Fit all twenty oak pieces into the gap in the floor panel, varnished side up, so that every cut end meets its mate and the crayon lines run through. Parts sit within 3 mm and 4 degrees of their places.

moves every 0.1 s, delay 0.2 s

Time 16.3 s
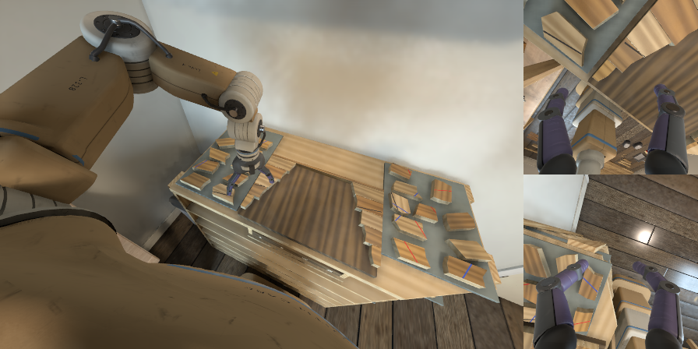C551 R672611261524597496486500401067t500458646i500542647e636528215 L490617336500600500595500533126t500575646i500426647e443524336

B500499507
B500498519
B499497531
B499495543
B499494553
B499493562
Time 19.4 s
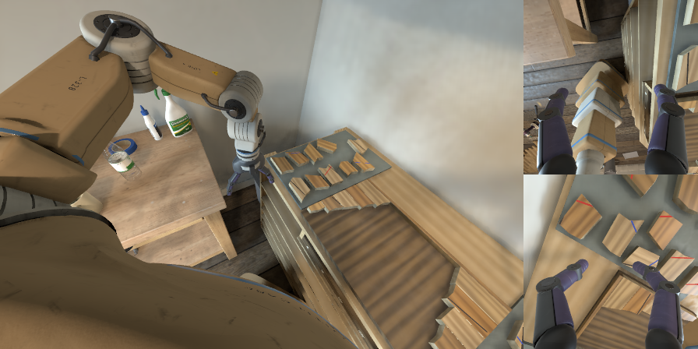C551 R677619253509599493439500420068t500458646i500542647e635532220 L490617336500600501595500533126t500575646i500426647e443523336

R506510485505520503500
R505509488504516502500
R503507491502511501500
R500505494501506500500
R499503496
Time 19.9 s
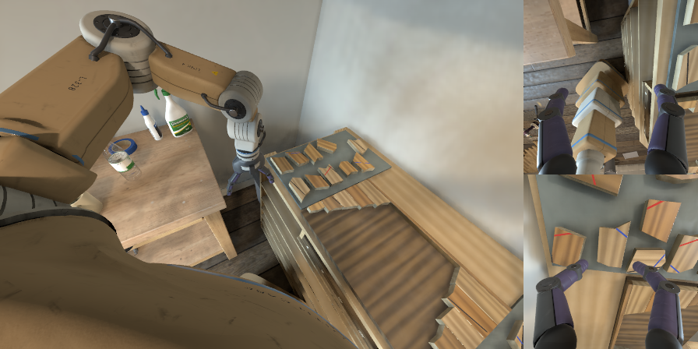C551 R682626245500600499413500450068t500458646i500542647e635539221 L490617336500600501595500533126t500575646i500426647e442523336

R498501497500501499500
R498500499
R497499499500500500500
hold
R497498499
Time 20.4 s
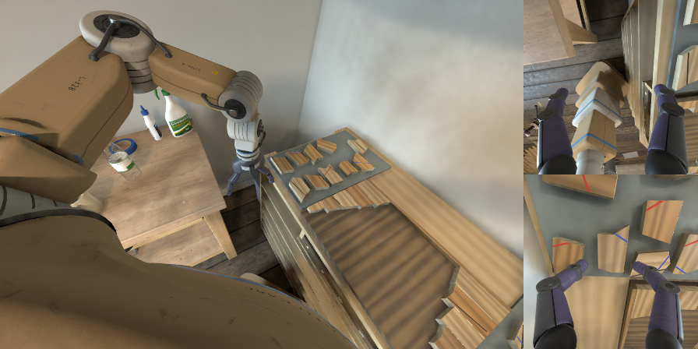C551 R683629243500600500411500455068t500458646i500542647e635541221 L490617336500600501594500533126t500575646i500426647e442523336

hold
hold
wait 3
R496498499
hold
hold
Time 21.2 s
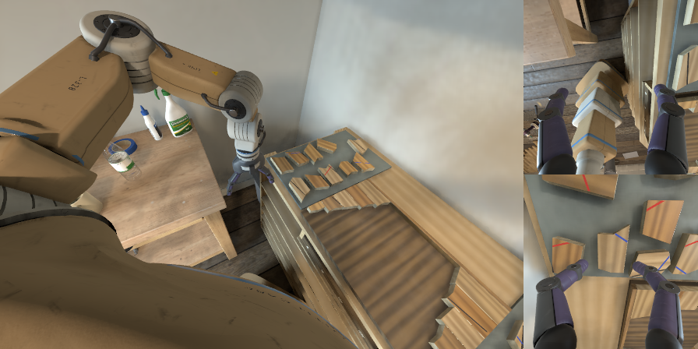C551 R683629243500600500411500455068t500458646i500542647e635541221 L490617336500600501595500533126t500575646i500426647e442523336

hold
R497502498t500502500i500496500
R497508498t500506499i500491499
R496515498t500502500i500497500
R496519497501501500500t500499500i500502500
